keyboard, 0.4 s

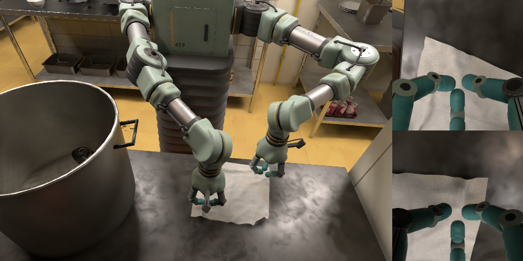R 48 652 376, 0 100 0, -81 0 59, 14, tips 0 -17 144, 12 7 143, -12 7 143. L 238 639 473, 0 100 0, 66 0 -75, 9, tips 0 15 142, 10 -6 141, -9 -6 141. Camera 693, 2 70 72, 100 -3 0

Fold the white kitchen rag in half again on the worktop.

R> d4 r13 w39 q1 z15 L> a6 r2 s30 e16 z21 thumb 0 9 4 index 11 -6 7 middle -13 -6 7
